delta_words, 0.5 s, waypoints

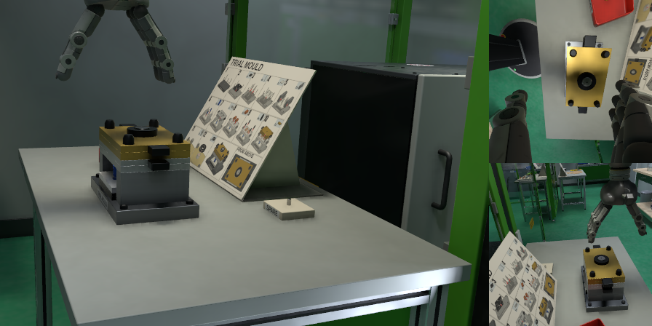R -229 86 1093, 0 100 0, 92 0 39, 152, tips 0 -93 176, 30 90 178, 0 90 178, -30 90 178. Camera 340, 1 22 98, 100 -5 0

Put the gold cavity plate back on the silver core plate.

done
